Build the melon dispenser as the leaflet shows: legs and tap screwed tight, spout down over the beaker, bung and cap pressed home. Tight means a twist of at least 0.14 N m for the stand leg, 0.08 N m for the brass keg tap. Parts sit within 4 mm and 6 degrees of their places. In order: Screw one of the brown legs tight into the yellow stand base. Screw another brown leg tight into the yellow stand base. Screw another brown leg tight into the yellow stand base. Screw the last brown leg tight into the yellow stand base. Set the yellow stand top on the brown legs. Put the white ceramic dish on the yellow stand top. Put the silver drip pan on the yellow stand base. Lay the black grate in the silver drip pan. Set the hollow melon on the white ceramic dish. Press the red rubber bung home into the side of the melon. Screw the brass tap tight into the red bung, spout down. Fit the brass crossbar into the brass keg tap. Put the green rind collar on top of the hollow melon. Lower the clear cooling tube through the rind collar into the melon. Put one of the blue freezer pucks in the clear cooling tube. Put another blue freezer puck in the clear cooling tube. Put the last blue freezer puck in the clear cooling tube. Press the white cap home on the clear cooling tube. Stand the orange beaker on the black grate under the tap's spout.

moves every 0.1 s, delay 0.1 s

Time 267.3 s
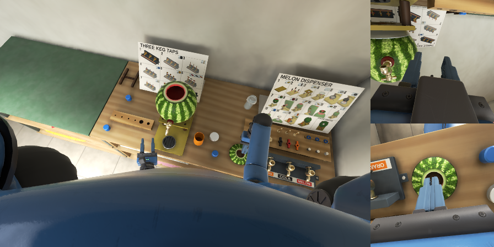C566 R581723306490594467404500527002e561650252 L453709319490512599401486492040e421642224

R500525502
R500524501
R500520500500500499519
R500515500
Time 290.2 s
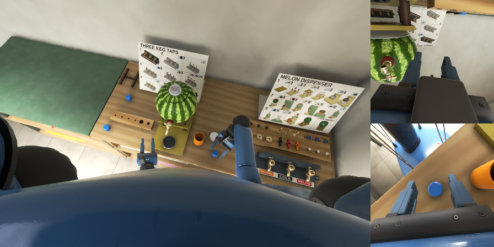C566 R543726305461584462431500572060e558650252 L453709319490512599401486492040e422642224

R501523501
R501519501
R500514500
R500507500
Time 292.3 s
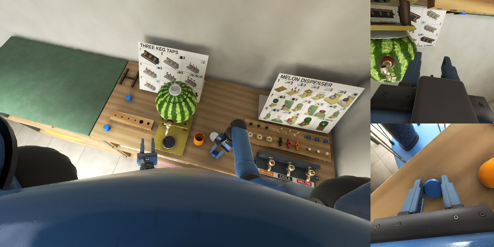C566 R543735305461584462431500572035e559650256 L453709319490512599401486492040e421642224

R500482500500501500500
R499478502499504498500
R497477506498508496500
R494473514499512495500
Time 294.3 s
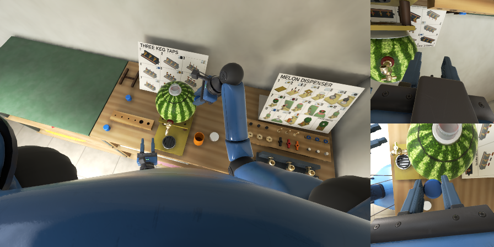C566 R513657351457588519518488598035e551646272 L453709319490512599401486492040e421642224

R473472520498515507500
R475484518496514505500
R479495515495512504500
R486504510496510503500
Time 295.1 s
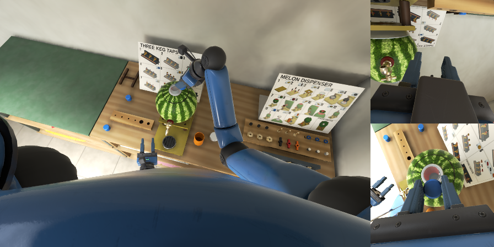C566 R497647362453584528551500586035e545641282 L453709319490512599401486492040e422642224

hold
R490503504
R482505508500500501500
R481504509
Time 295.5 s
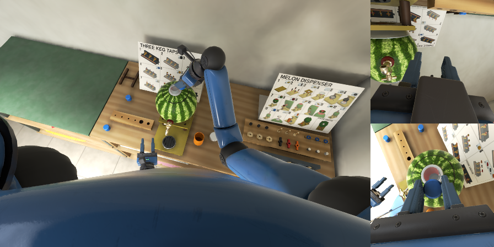C566 R494648364453584527550500586035e543640283 L453709319490512599401486492040e421642224

R484504508
R491508504
R498512501
R500511500
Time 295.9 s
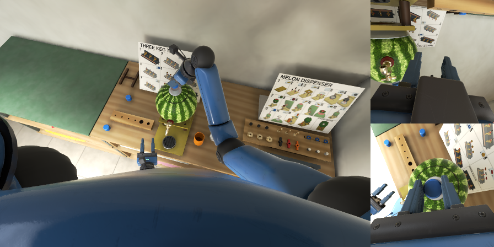C566 R488651366453584527550500586035e542639284 L454709319490512599401486492040e422642224

R501509499
R501508499
R500508500
hold
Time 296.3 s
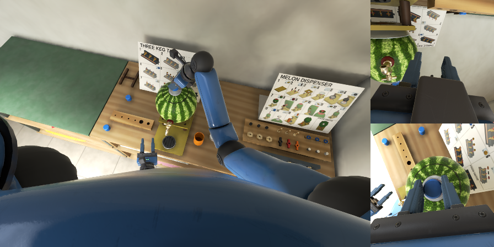C566 R488655366453584528550500586035e542640282 L453709319490512599401486492040e421642224

hold
hold
R500500500500500500515
hold
hold
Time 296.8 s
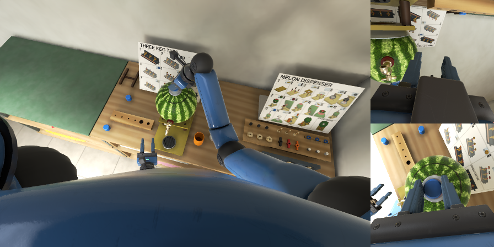C566 R488656366453584528550500586035e542640282 L453709319490512599401486492040e421642224

hold
hold
hold
hold
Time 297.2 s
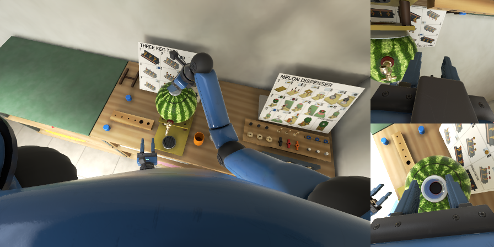C566 R488656366453584528550500586050e542640282 L453709319490512599401486492040e422642224

hold
R505491497 L490500506499493500500
R510483494 L478500512497484500520
R515483493 L466499517494475500500
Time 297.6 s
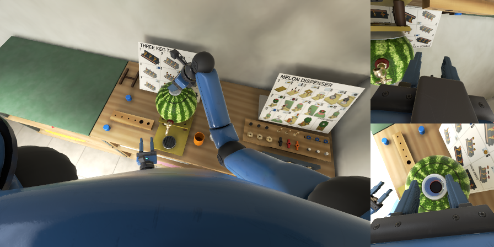C566 R491653365453584528551500586050e543640282 L449709322479514597403486481040e425643223

R519487494499500499500 L454500519492468500500
R528494494 L446500520489464498500
R538503495498501499500 L443500520486462496500
R545513495499502500500 L443500521485465492500
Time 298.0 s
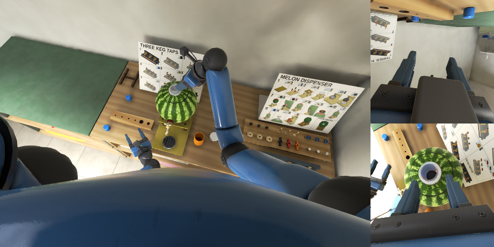C566 R500649363454584527551500586050e545641282 L429709330440527575420483443060e436646225

R548518495500503500500 L445499522486468488500
R546521492500503500500 L447499522490471483500
R542521490500503500500 L448502521495474479500
R532516490 L449508519498477476500
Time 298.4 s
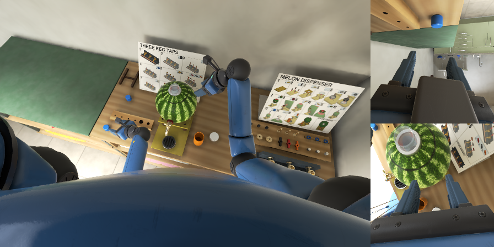C566 R521658360454584529554501584050e553645274 L404709339423553536450484415060e449650241

R521511492499501500500 L451512518500481475500
R510506495499501500500 L457516515501486476500
L466520511501490479500
L478518506500495486500
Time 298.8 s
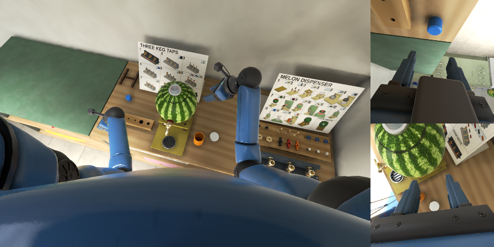C566 R529662357455584529556502583050e557647268 L383717347443580516472499404060e445650265

R500500500 L489514502499499493500
L496508500
hold
hold
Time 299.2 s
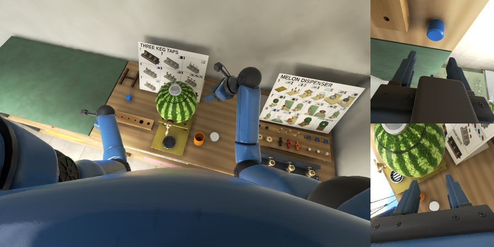C566 R529662357455584529556502583050e557647268 L380721348448584515472500404060e442649269

hold
L500510501
L500521501
L501525501500500499500
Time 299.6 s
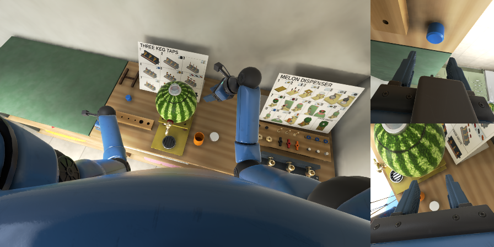C566 R529662357455584529556502583050e557647268 L380724348448584515472500404060e442649270

L501524500
L500519499
L500513500
L501507500
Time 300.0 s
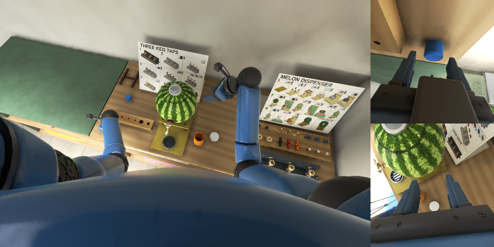C566 R529662357455584529556502583050e557647268 L380734348448584515472500404060e440648275

hold
L500499500
L500499500500500500471
hold
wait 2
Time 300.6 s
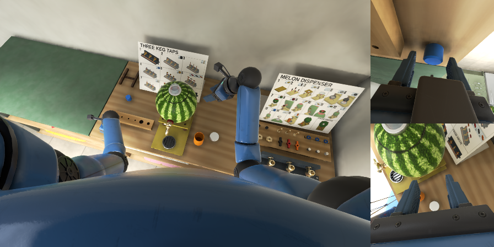C566 R529662357455584529556502583050e557647268 L380735348448584515473500404052e440647275

hold
hold
hold
L500500500500500500495
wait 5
L500492500
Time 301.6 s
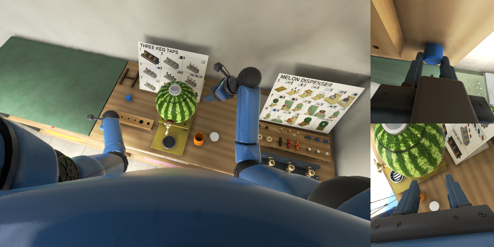C566 R529662357455584529556502583050e557647268 L380735348448584515473500404034e440647275

L500483500
L503478500501500500500
L509474500
L520467503502500500500
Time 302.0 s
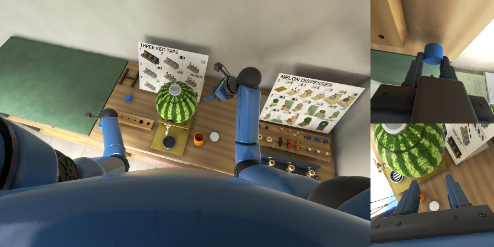C566 R529662357455584529556502583050e557647268 L382727348448584516472501404034e442649270

L531461506503501500500
L540458506502504499500
L545456505501506499500
L546455505500508499500
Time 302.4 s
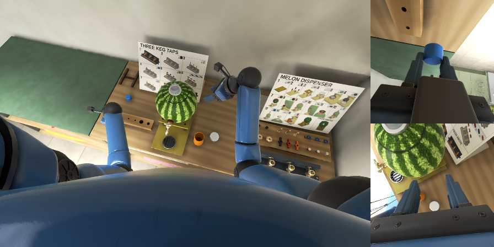C566 R529662357455584529556502583050e557647268 L396709350450584521468505405034e448651261

L547455506498511498500
L548456508496514498500
L548458509496515499500
L548458511496517499500
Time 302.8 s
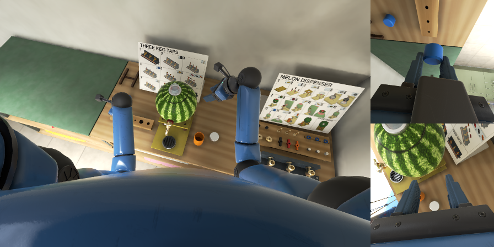C566 R529662357455584529556502583050e557647268 L415692353455585526454503411034e449651259

L549458511497518499500
L550457511499517499500
L551457510501517499500
L551458508502517498500
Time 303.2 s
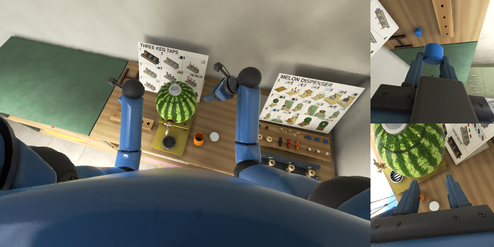C566 R529662357455584529556502583050e557647268 L439670358464586535431501428034e452650264

L552459506503516498500
L554460503505517498500
L555462501505519498500
L556468499503522499500
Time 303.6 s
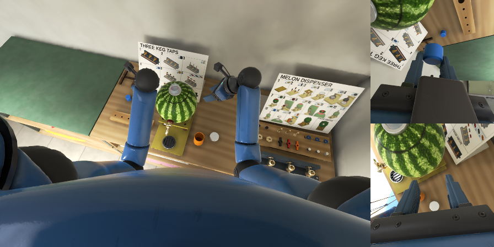C566 R529662357455584529556502583050e557647268 L463653359477585548414506449034e456649270

L555476497502525500500
L548487497500526502500
L538498498499524504500
L525507499499519504500
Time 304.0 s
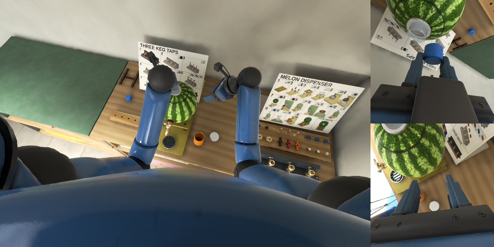C566 R529662357455584529556502583050e557647268 L485644358495584555402505483034e461648273

L514511500499514504500
L506507500
L502502500500502500500
L500500499
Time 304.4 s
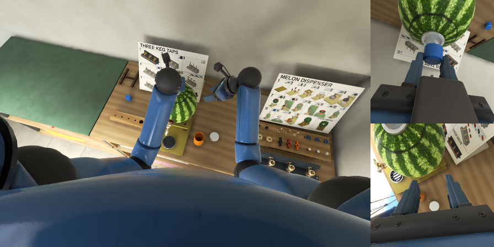C566 R529662357455584529556502583050e557647268 L490647358500584554400500500035e461648272

hold
L500500502
L500501511
L499503520
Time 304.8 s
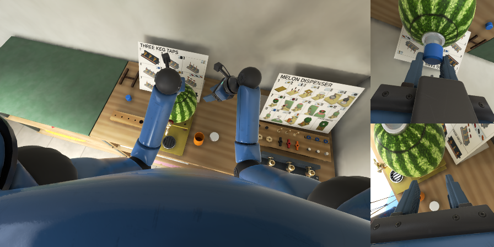C566 R529662357455584529556502583050e557647268 L490648359500584554400500500035e461648273

L499504522
L500504520
L500508511
L500512503
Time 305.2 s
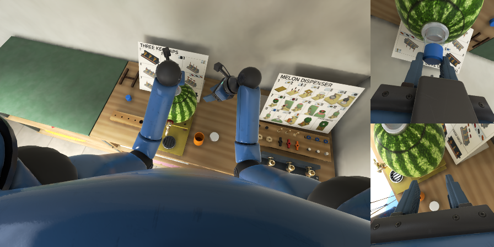C566 R529662357455584529556502583050e557647268 L490649367500584554400500500035e462647277

L500511499
L500508498
L499508499
L500508500
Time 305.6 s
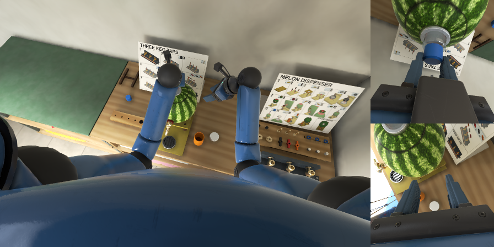C566 R529662357455584529556502583050e557647268 L490655368500584554400500500035e461648275

L500505500
hold
hold
hold
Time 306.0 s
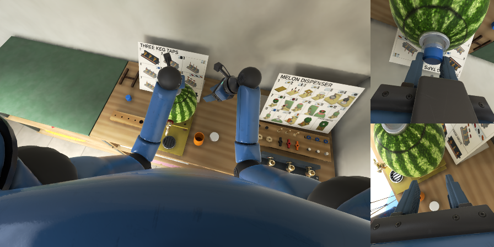C566 R529662357455584529556502583050e557647268 L490656368500584554400500500035e460648274

hold
L500499500500500500515
hold
hold
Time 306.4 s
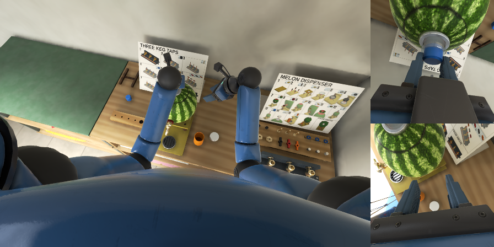C566 R529662357455584529556502583050e557647268 L490656368500584554400500500037e460648274

hold
hold
hold
hold
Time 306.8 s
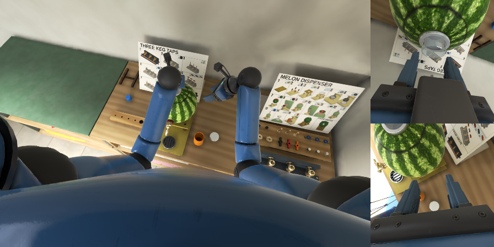C566 R529662357455584529556502583050e557647268 L490656368500584554400500500050e460648274

hold
L500492495
L499485490
L498483489500499500500
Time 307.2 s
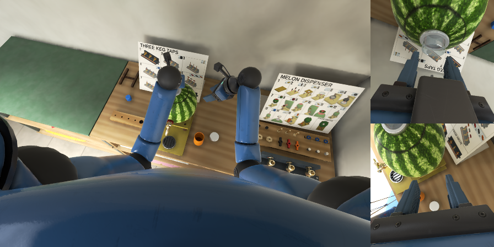C566 R529662357455584529556502583050e557647268 L490654366500584554400500500050e460648274

L494484491500498500500
L486488497501496500500
L477494503501494500500
L466502509499493501500
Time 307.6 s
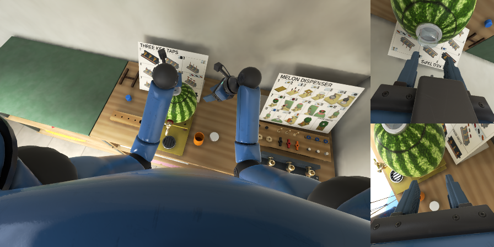C566 R529662357455584529556502583050e557647268 L484648364497583555400500494050e460648274

L457509513498493502500
L454515516497492503500
L455520516497492503500
L458525516497491503500
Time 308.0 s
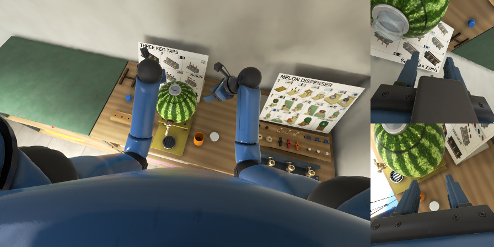C566 R529662357455584529556502583050e557647268 L464654371488585551402497483050e456648276

L460529516497490503500
L463531519497490503500
L466532521498491502500
L468531521499493502500
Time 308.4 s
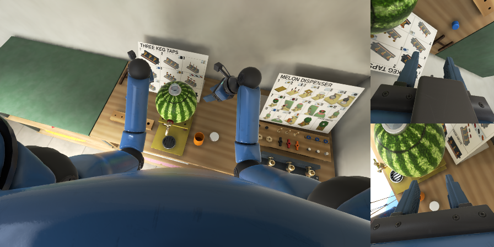C566 R529662357455584529556502583050e557647268 L447668379478587544405492469050e453647280

L470529520499495501500
L476522515499496501500
L484514510
L492507505501499500500
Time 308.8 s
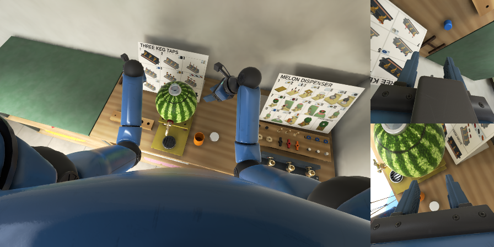C566 R529662357455584529556502583050e557647268 L437678386474588541407490463050e451645284

hold
hold
hold
R500500500
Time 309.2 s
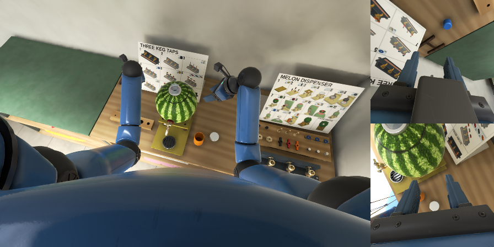C566 R529662357455584529556502583050e557647268 L436679386474587542408491463050e450645284

R500504500e500504500 L500504500e500504500
R500511500e500511500 L500511500e500511500
R500518500e500518500 L500518500e500518500
R500524500e500521499 L500523500e500521500
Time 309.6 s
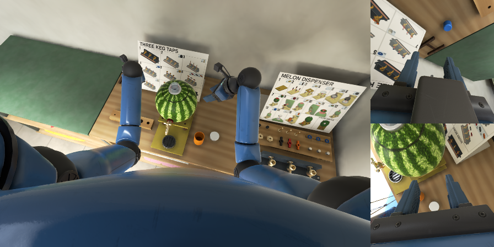C566 R529662357455584529556502583050e557647268 L436679386474587542408491463050e450645284

R500525500e500521498 L500525500e500521499
R500522500e500520499 L500523500e500520499
R500519499e500520500 L500519500e500520500
R500519499e500520500 L500519499e500520500
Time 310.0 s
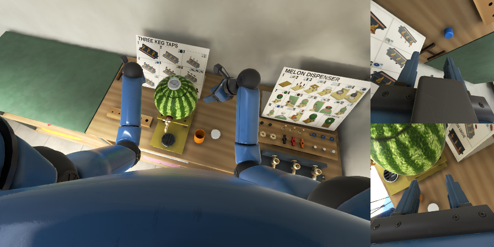C566 R529664357455584529556502583050e557647267 L436681386474587542408491463050e450645284

R500519500e500520501 L500518499e500520500
R500519500e500520501 L500519500e500520500
R500516500e500520502 L500516500e500520501
R500509500e500515503 L500509500e500516502
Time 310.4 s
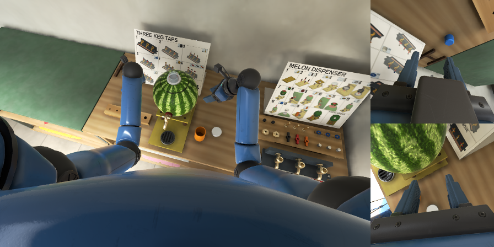C566 R529663357455584529556502583050e557647267 L436680386474587542408491463050e450645284

hold
L500500500
hold
R500501499
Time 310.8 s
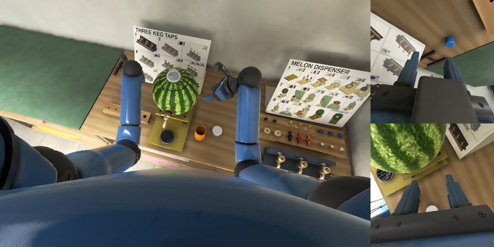C566 R529662357455584529556502583050e557647268 L436678386474587542408491463050e450645284

hold
L496501502501500500500
L488503507504499501500
L477507513507498502510
